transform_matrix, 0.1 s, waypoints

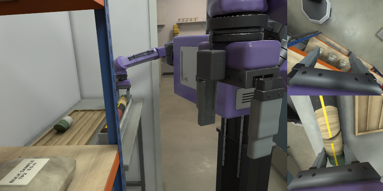R 280 -505 60, 0 0 -100, 92 -40 0, 51. L 329 400 270, 0 0 -100, 0 100 0, 94. Base. Camera 527 618 403, -30 -91 -27, -94 33 -5
right matrix: 0.398 0.917 0.001 0.280 0.917 -0.398 -0.004 -0.505 -0.003 0.002 -1.000 0.060; gripper: 0.051
left matrix: -1.000 0.000 0.000 0.329 0.000 1.000 0.001 0.400 0.000 0.001 -1.000 0.270; gripper: 0.094
base: 0.000 0.000 0.000

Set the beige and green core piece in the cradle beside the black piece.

right matrix: 0.398 0.917 0.001 0.283 0.917 -0.398 -0.005 -0.501 -0.004 0.003 -1.000 0.056; gripper: 0.041
left matrix: -1.000 0.000 0.000 0.329 0.000 1.000 0.000 0.401 0.000 0.000 -1.000 0.270
